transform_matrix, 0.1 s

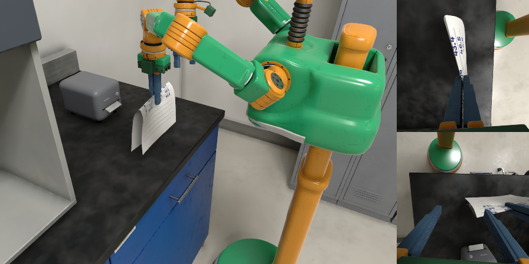R 371 2 229, -12 21 -97, 9 98 20, 80. L 385 155 163, 1 -1 -100, -100 -4 0, 2. Camera -62 835 610, 34 -75 -57, -90 -44 4
right matrix: -0.988 0.092 -0.123 0.371 0.065 0.976 0.207 0.002 0.139 0.197 -0.971 0.229; gripper: 0.080
left matrix: 0.038 -0.999 0.005 0.385 -0.999 -0.038 -0.009 0.155 0.009 -0.005 -1.000 0.163; gripper: 0.002

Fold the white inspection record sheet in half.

right matrix: -0.895 0.354 -0.272 0.356 0.172 0.835 0.522 0.047 0.412 0.421 -0.808 0.207
left matrix: 0.038 -0.999 0.004 0.386 -0.999 -0.038 -0.008 0.154 0.008 -0.003 -1.000 0.163; gripper: 0.003
